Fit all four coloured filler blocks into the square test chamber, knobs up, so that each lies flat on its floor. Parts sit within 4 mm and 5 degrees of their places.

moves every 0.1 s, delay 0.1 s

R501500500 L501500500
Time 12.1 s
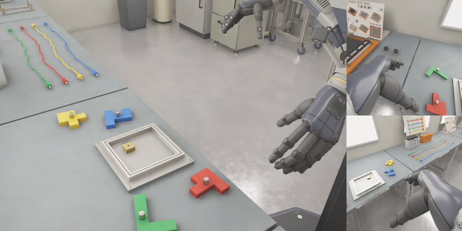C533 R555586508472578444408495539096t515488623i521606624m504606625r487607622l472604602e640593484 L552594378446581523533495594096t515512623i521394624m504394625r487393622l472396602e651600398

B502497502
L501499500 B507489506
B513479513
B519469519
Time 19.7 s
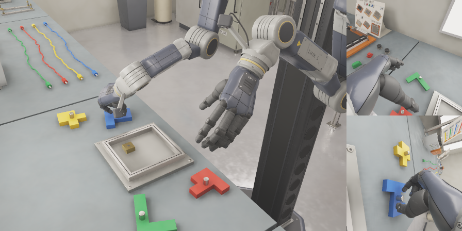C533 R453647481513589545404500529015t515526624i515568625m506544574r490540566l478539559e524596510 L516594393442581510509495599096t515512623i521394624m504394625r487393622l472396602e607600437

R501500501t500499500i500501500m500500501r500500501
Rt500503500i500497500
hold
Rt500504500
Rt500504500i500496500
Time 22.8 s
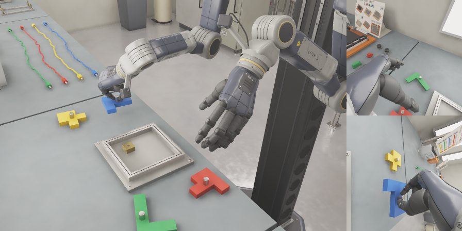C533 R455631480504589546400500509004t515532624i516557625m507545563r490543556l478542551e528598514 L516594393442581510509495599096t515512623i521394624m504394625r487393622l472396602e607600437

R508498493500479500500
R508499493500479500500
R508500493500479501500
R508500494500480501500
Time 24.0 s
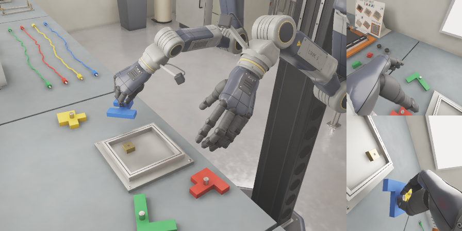C533 R463630470463589529436499423004t515532624i516557625m507545563r490543556l478542551e552599528 L516594393442581510509495599096t515512623i521394624m504394625r487393622l472396602e607600437

R507499495500480500500
R507499495500479500500
R507500495500479501500
R507500495500479501500
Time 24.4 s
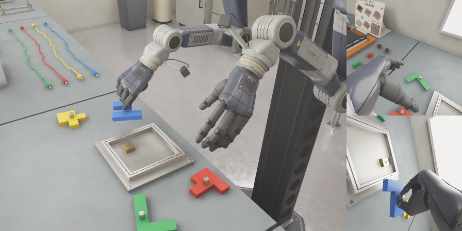C533 R465631467456588516464498407004t515532624i516557625m507545563r490543556l478542551e556599529 L516594393442581510509495599096t515512623i521394624m504394625r487393622l472396602e607600437

R507499495500479500500
R506499495499478500500
R506499495499478500500
R506499495500479500500
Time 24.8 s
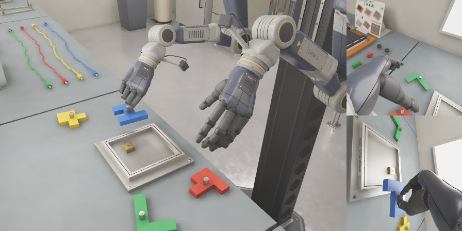C533 R467630464453588500496497400004t515532624i516557625m507545563r490543556l478542551e555599528 L516594393442581510509495599096t515512623i521394624m504394625r487393622l472396602e607600437

R507499495500479500500
R506499494500479500500
R506500495500479500500
R506499495500479500500
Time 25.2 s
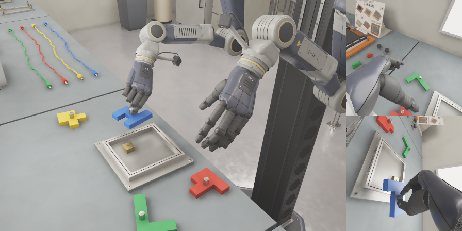C533 R470631460455588485528498404004t515532624i516557625m507545563r490543556l478542551e549600525 L516594393442581510509495599096t515512623i521394624m504394625r487393622l472396602e607600437

R506499495499479500500
R505499495500479499500
R505499495500479499500
R505499495500480500500
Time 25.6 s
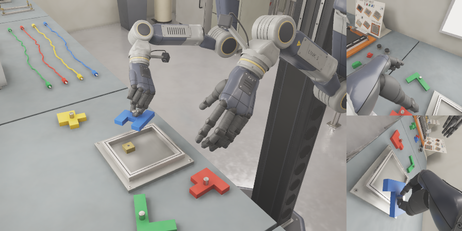C533 R472630457463588471558497418004t515532624i516557625m507545563r490543556l478542551e541600521 L516594393442581510509495599096t515512623i521394624m504394625r487393622l472396602e607600437

R506500494500480500500
R506499494500479500500
R505499495500479500500
R505499494500479499500
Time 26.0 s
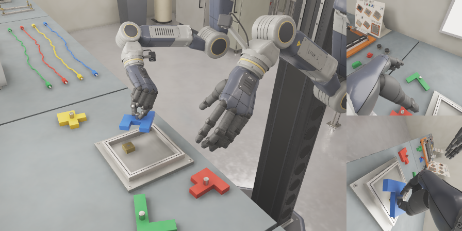C533 R475630454474588460580497441004t515532624i516557625m507545563r490543556l478542551e532599518 L516594393442581510509495599096t515512623i521394624m504394625r487393622l472396602e607600437

R505499494500479499500
R505499494500479500500
R505499494500480500500
R505499494500480500500
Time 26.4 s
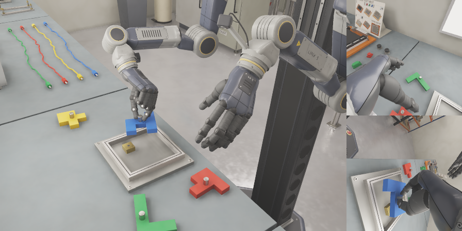C533 R477630451489588454595496469004t515532624i516557625m507545563r490543556l478542551e522596514 L515594393442581510509495599096t515512623i521394624m504394625r487393622l472396602e607600437

R505500494500480499500
R505505494500482499500
R504510495500485500500
R502515497500490500500
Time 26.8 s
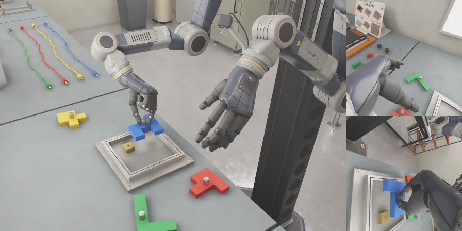C533 R479633448502588453600496497004t515532624i516557625m507545563r490543556l478542551e514592510 L516594393442581510509495599096t515512623i521394624m504394625r487393622l472396602e607600437

R502518499500495500500
R502512500
R501505501500499500500
R501501501
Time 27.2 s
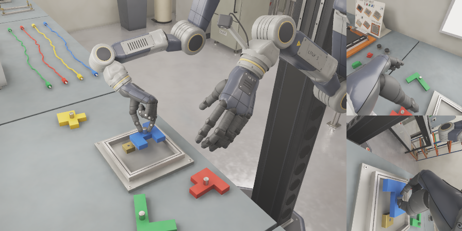C533 R480639448505588453600495502004t515532624i516557625m507545563r490543556l478542551e512592510 L516594393442581510509495599096t515512623i521394624m504394625r487393622l472396602e608600437

R501499500
hold
hold
R502499501499500501500
R502500502498501501500
